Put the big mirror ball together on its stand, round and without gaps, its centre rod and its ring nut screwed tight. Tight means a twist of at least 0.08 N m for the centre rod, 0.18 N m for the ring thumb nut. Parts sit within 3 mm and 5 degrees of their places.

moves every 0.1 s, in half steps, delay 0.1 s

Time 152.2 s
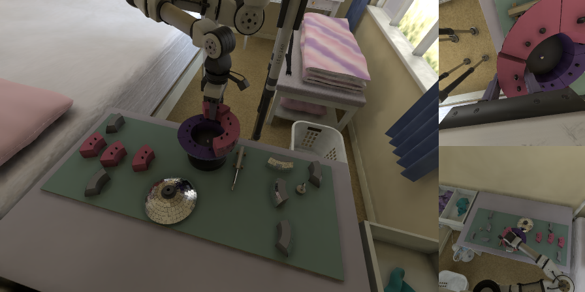C550 R503616383500600500474500403044e439548447

R500504498
R500504500
R500504500
R500504500
R500504500
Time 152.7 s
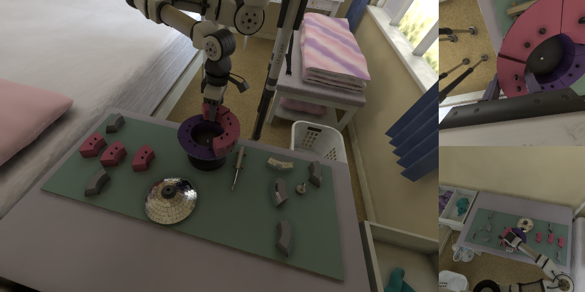C550 R502617382499600500474499403044e439549446

R500506500
R500506500
R500506500
R500504500
R500504502
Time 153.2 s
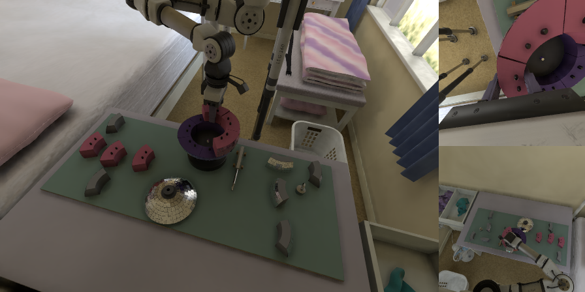C550 R502619382500600500474499403044e439549446

R500504502
hold
hold
R500504500
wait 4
R500500500
hold
hold
hold
R500500500500500500524
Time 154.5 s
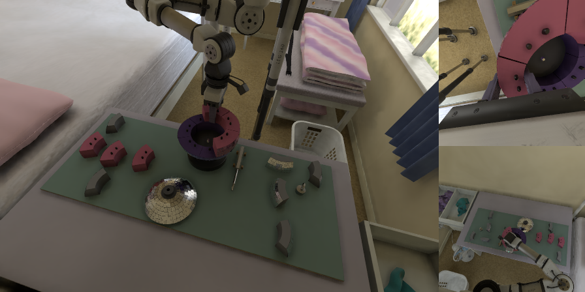C550 R503619382499600500474499403044e439550446

hold
hold
hold
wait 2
R500498500
R500492498
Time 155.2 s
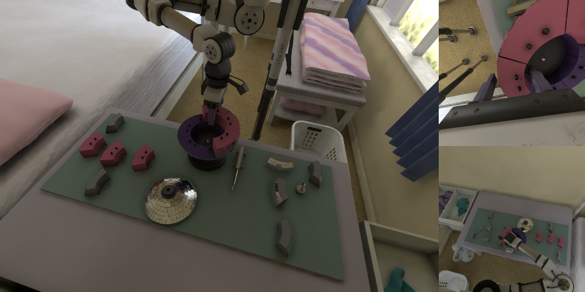C550 R503619382500600500474499403068e439550446

R500482498
R500472498
R498466498
R498462498
R498462500
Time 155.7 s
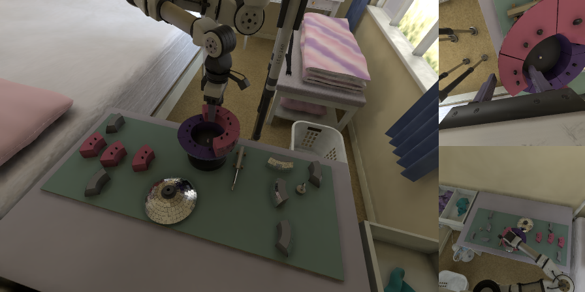C550 R502614382499600499474499403068e440547447

R500464502
R500472502
hold
hold
hold
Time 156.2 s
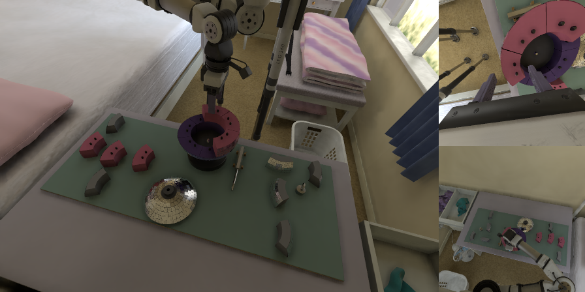C550 R502606382499600499474499403068e440543448

R489498496500492500500
R478498489500482500500
R465498483500472500500
R461498482502468500500
R458496479500464500500
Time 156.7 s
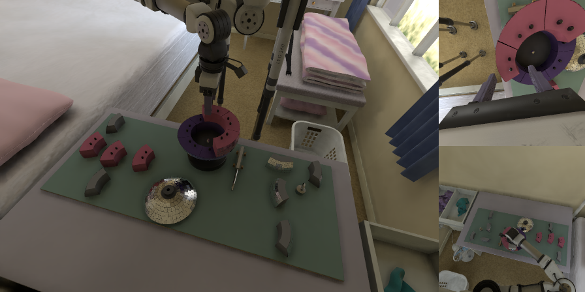C550 R497606380500600500488500401068e440545449

R458496477500464500504
R455498475500462500500
R456500477500462500500
R456498477500464500500
R458496479500464502500
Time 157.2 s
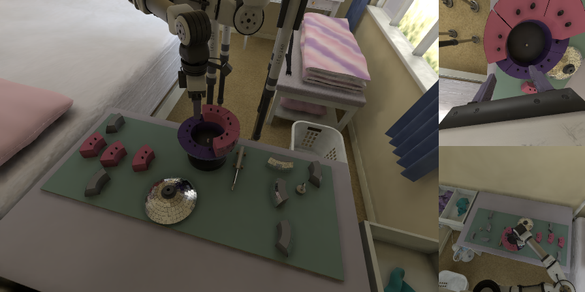C550 R486606374500600500520500402072e439548451

R458496479500464502500
R458496479500462500500
R456496479500462500500
R456494479500464500500
R458496479500464500503
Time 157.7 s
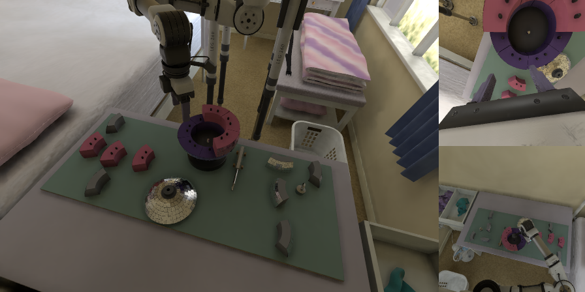C550 R475604369500600500550500414072e439551451

R458496479500464500500
R458498479500462502500
R458498477500462502500
R455504475500464500503
R451516476500464500497
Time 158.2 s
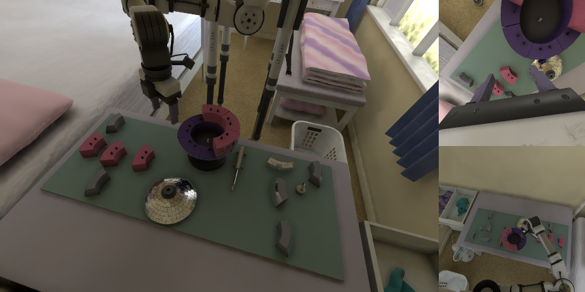C550 R465604363500600501575501434075e439552450

R445540475500464500500
R441560473500464500500
R441572473498466500500
R443576475498466502500
R447578476498470502500
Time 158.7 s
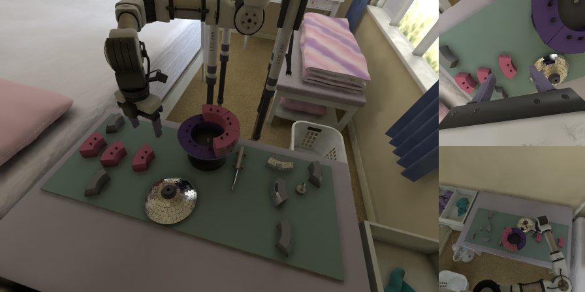C550 R451616357500600500592500460072e438559447

R454578479500474502500
R471566486500484500500
R489548496
R500534500
R502528500
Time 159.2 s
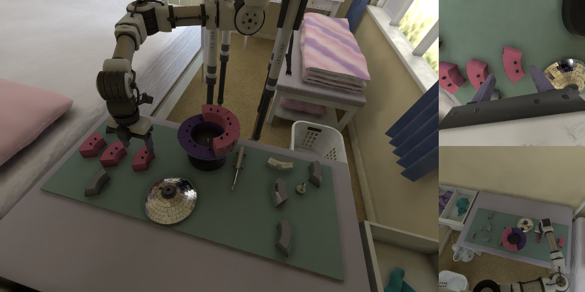C550 R443632354500600501597500475072e439567443

R502526500
R502526500
R500528500
R500530500500500500497e502522502
R500530502
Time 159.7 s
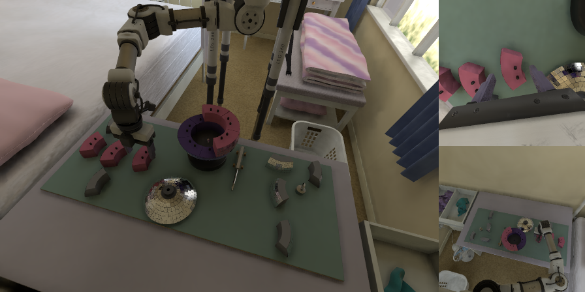C550 R443639353500600500597500475072e439570443

R500528502
R500526502500500500497
R500522500
R500516498500500500497
R498510498
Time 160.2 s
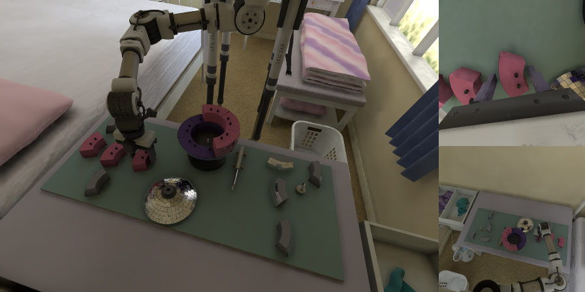C550 R443646354500600501597500475063e440575443

R500504500500500500497
R500502500
R500500500500500500497
hold
R500500500500500500497
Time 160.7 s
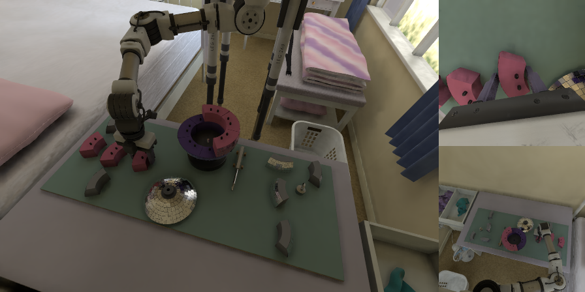C550 R443647354500600501597500475057e440575443

hold
R500500500500500500497
hold
R500500500500500500497
hold
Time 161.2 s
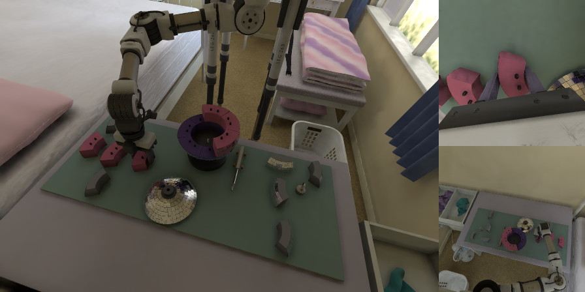C550 R443647354500600501597500475048e440575443

R500500500500500500497
hold
R500500500500500500497
hold
R500500500500500500497
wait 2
R500492500
R500482500
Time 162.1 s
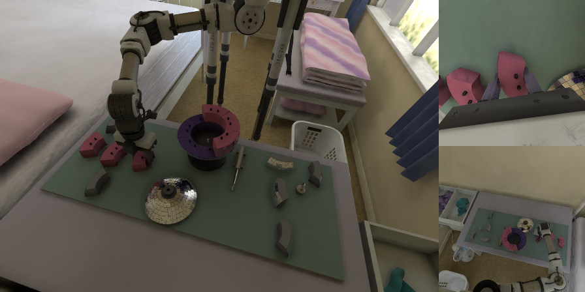C550 R443647354500600501597500475044e440575443

R500464500
R502450500
R502428502
R503412508500502500500
R508404513500506500500
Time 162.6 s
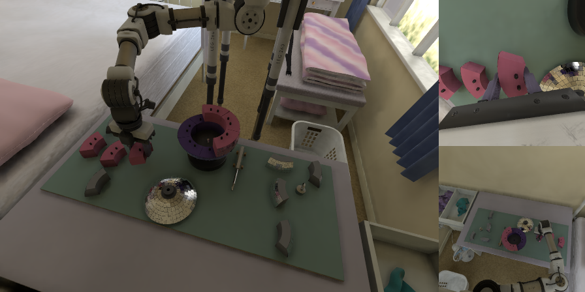C550 R443635354500600500597500475044e439570443

R515406518500508500500e495460519
R520406521500510500500
R527408526500512500500
R533412529500514500500
R542422532500514500500
